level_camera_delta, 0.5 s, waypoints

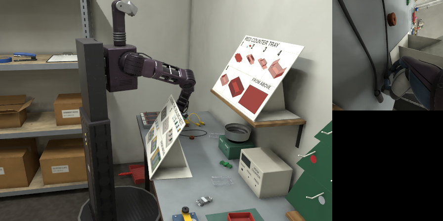R 18 702 1472, -62 78 -2, 16 10 -98, 2, tips 14 28 90, 15 49 92, 5 37 53, -8 35 48, -18 35 43. Base. Camera 705, 0 35 94, 100 -1 0

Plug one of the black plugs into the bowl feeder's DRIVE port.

R499491500500500500498t502516491i503484490m500500501r499501499l500499500 B500500500
